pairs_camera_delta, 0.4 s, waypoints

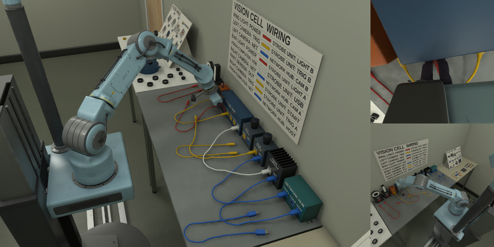R 156 -96 1484, 38 66 64, 28 58 -76, 10. Base. Camera 863, -1 -80 -61

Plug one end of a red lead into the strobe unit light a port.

position x=+9 y=-2 z=+2 rotation rx=-0.3 ry=+0.2 rz=-0.5 grip=-10 | base forward=+0 left=+1 turn_left=+0.0
